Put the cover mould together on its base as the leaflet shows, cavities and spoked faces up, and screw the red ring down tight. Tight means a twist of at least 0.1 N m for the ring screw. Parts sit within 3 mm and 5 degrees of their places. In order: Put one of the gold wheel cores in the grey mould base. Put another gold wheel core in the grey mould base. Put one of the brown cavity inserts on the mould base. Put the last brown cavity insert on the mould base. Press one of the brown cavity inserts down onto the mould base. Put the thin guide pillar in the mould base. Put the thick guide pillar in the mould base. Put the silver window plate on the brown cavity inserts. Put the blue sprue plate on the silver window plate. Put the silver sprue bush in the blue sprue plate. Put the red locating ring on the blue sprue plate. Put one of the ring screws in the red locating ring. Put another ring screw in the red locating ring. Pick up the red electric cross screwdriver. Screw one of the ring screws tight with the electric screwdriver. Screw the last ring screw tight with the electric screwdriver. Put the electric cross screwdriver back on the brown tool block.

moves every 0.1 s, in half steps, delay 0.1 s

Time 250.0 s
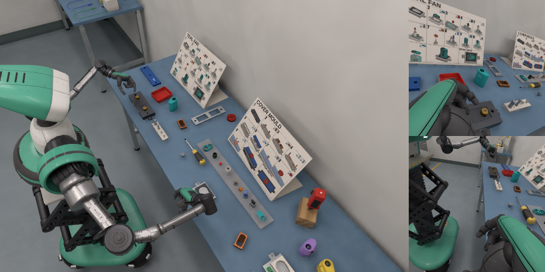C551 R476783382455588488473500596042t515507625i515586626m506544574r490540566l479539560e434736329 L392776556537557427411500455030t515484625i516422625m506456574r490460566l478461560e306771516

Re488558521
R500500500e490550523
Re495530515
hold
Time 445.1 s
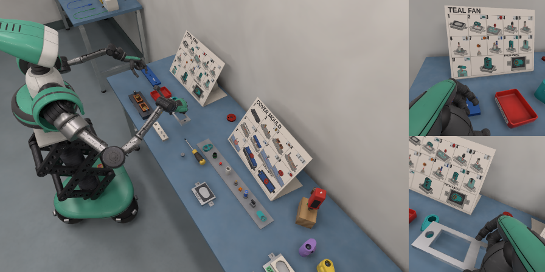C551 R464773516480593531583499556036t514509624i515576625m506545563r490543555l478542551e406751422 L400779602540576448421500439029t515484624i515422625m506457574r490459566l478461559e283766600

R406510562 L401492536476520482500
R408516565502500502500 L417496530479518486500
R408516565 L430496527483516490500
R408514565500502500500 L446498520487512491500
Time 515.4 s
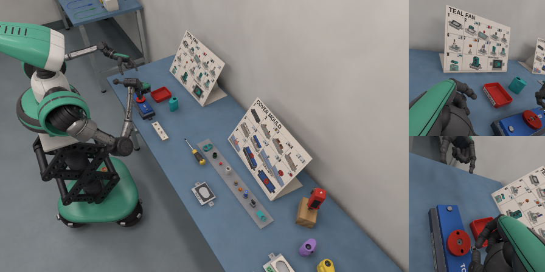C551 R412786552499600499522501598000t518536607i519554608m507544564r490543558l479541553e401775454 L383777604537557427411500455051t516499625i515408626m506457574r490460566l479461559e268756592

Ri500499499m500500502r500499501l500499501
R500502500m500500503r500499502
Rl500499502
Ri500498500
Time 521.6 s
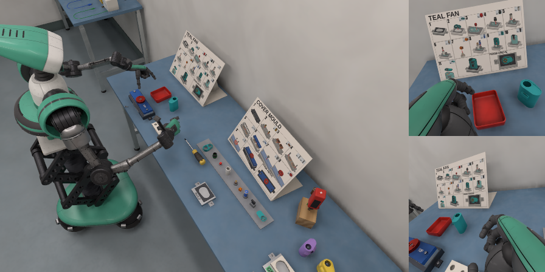C551 R452777494447558562576500565030t516516607i516578608m506544574r490540566l479539560e386780420 L414775574534589468432500427071t515512623i515395623m506457575r490460567l479461560e304764588

B473464549
B470461554
B469458556
B468457558
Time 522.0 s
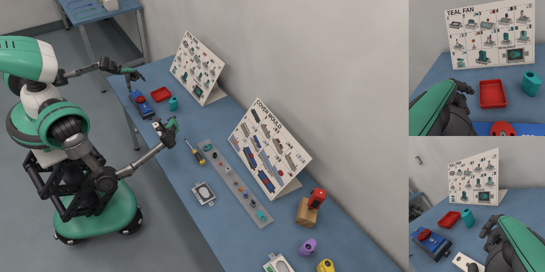C551 R449777494439558554566500575030t516516607i516578608m506544574r490540566l479539560e393780412 L400774567538589474443500418071t515512623i515395623m506457575r490460567l479461560e290764568

B469458557
B470460554
B473463549
B476468543
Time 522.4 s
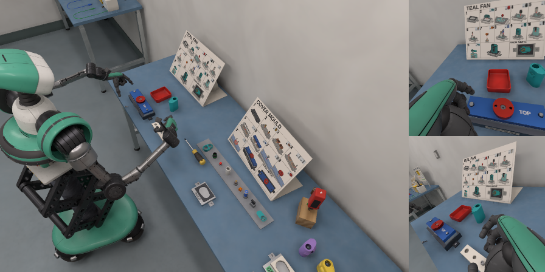C551 R445777492431558544554500584030t516516607i516578608m506544574r490540566l479539560e403780403 L386774558542589480456500410071t515512623i515395623m506457575r490460567l479461560e276764541

L500500502 B480474536
B484481527
B490488517
hold
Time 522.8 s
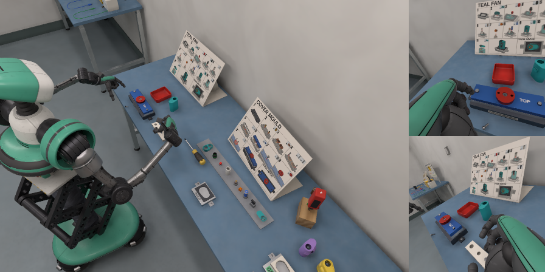C551 R443777491427557538546500589030t516516607i516578608m506544574r490540566l479539560e410780398 L378774551543589484465500406071t515512623i515395623m506457575r490460567l479461560e270764522

hold
hold
hold
hold
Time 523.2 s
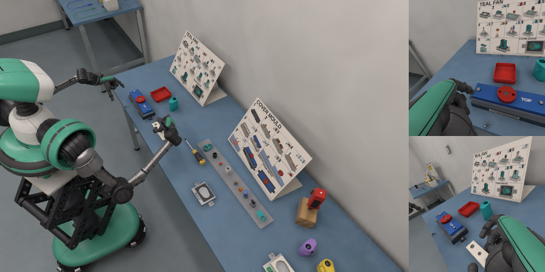C551 R443777492427558537545500589030t516516607i516578608m506544574r490540566l479539560e411780398 L377774551543589484466500406071t515512623i515395623m506457575r490460567l479461560e269764520

hold
hold
hold
hold
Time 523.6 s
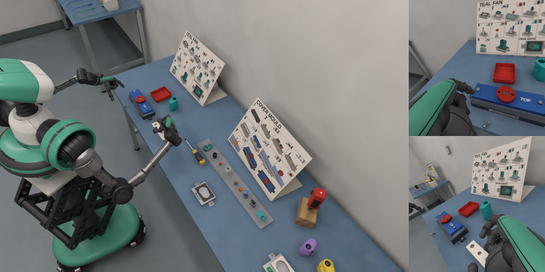C551 R443777492427558537545500589030t516516607i516578608m506544574r490540566l479539560e411780398 L377774551543589484466500406071t515512623i515395623m506457575r490460567l479461560e269764520

hold
hold
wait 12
L502506500501496506500t500492501i500510502
L504516502503492512500t500487501i500515501
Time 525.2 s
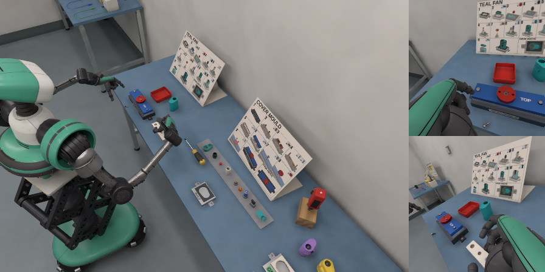C551 R443777492427558537545500589030t516516607i516578608m506544574r490540566l479539560e411780398 L377774551543589484466500406071t515512623i515395624m506457575r490460567l479461560e269764520

L510528503506488518500t500486500i500517496
L512536503506486523500t500488495i500513489
L514540503507482529500t500488488i501512484
L515544505507480533500t500488484i501510488
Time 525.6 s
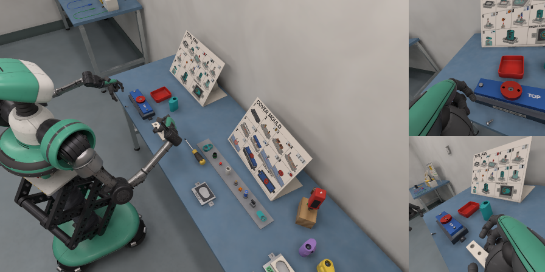C551 R443777492427558537545500589030t516516607i516578608m506544574r490540566l479539560e411780398 L379780552532594491474499403042t515494622i515417617m506457575r490460567l479461560e275765521

L515544505507480533500t500491487i501510493
L515542505505482530500t501489493i501509498
L513534505505484526500t501490498i501511500
L510528503504486522500t502489499i501505500
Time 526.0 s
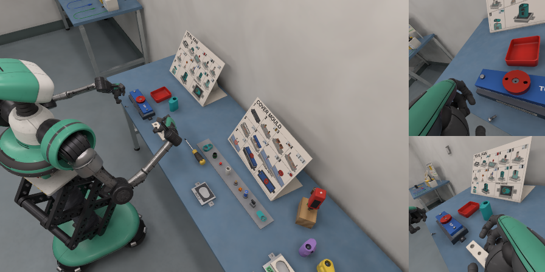C551 R443777492427558537545500589030t516516607i516578608m506544574r490540566l479539560e411780398 L381790553509600498489499401019t516478607i517432608m506457575r490460567l479461560e291765521

L506522501502490518500t501492500i500505500
L504516502501492512500i500502500
L502508502501496506500t499505499i500504499m500500499r500500499l500500499
Lt500504500i500501500l501500500
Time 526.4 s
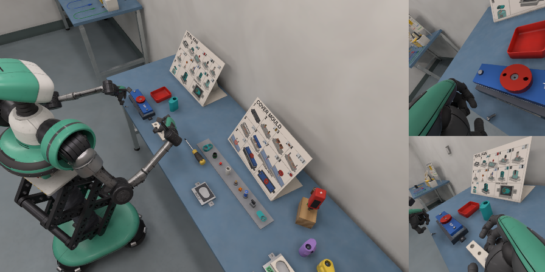C551 R443777492427558537545500589030t516516607i516578608m506544574r490540566l479539560e411780398 L382794554500600500495500400009t517471607i518436608m506457575r490460567l479461560e296764521

Lt500499500
L500500500t501497500
Lt500497500m500500501
L498508502t500498499i501505499m500500499l500500499
